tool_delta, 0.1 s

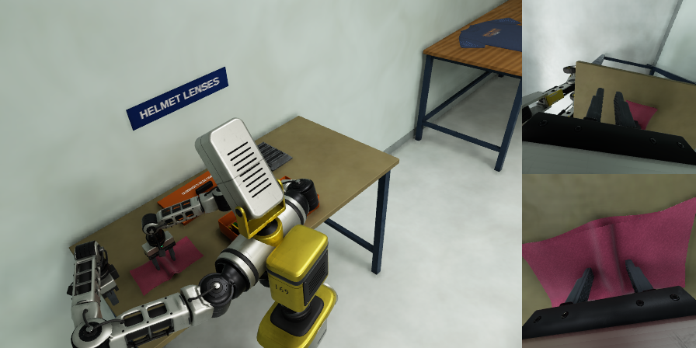R -512 1202 1062, 0 100 0, -78 0 -63, 58. L -584 1033 783, 0 100 0, -64 0 77, 20. Base. Camera 1215, -7 61 79, 99 11 0

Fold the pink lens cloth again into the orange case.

R501500504500500500491 L500501500 B500500500
